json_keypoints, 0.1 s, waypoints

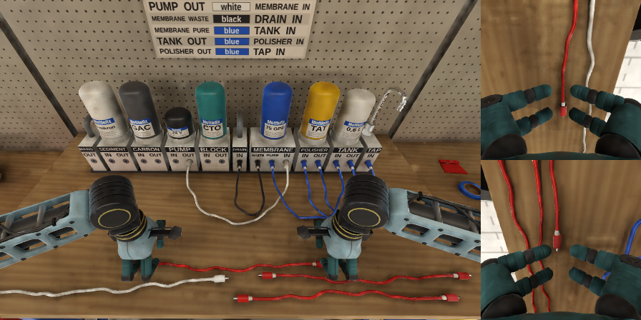R 344 -201 41, -1 0 -100, 100 0 -1, 22, tips 19 -19 109, 19 19 109, -19 18 109, -19 -19 109. L 343 209 40, 0 -1 -100, -100 0 0, 21, tips 19 19 109, 19 -19 109, -19 -19 109, -19 19 109. Base. Head 0 45. Camera 133 4 569, 71 0 -71, 0 -100 0
{"right": {"points": [344.2, -201.2, 161.2, 322.8, -201.5, 41.3, 364.4, -201.4, 41.1], "thumb": [18.6, -19.1, 109.3], "index": [18.6, 18.7, 109.3], "middle": [-18.6, 18.4, 109.3], "ring": [-18.6, -18.8, 109.3]}, "left": {"points": [343.0, 210.1, 159.8, 322.1, 209.2, 39.8, 363.6, 209.2, 39.8], "thumb": [18.6, 18.9, 109.1], "index": [18.6, -18.8, 109.5], "middle": [-18.6, -18.9, 109.0], "ring": [-18.6, 18.9, 109.1]}, "base": [0.0, 0.0, 0.000], "head": [-0.001, 0.785]}

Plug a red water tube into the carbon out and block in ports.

{"right": {"points": [344.7, -202.8, 160.8, 323.2, -202.6, 41.0, 364.8, -202.2, 40.7], "thumb": [18.6, -18.6, 109.2], "index": [18.6, 18.8, 109.2], "middle": [-18.6, 18.3, 109.4], "ring": [-18.6, -18.9, 109.2]}, "left": {"points": [343.4, 208.5, 159.9, 322.9, 208.2, 39.9, 363.4, 208.2, 39.9], "thumb": [18.6, 18.7, 109.1], "index": [18.6, -18.7, 109.4], "middle": [-18.6, -17.8, 109.0], "ring": [-18.6, 19.0, 109.0]}, "base": [-6.4, 33.5, 0.000], "head": [0.000, 0.782]}
